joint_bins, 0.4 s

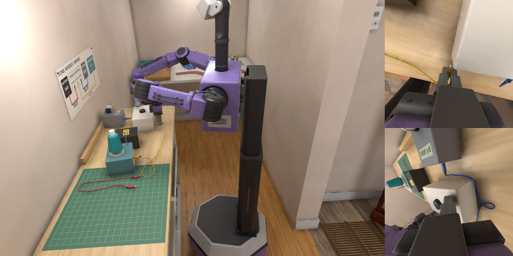R joints 104 35 45 58 16 -89 9, 598 -217 102, -14 70 -70, 15 -69 -71, 0. L joints 103 -1 67 88 -52 -81 124, 420 -90 49, 0 0 -100, 31 -95 -1, 10. Torso joints 757. Base. Camera -46 1185 770, 18 -85 -50, -98 -18 -5

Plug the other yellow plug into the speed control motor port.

128 128 128 128 128 128 128 1 114 90 132 68 140 113 115 1 128 128 128 128
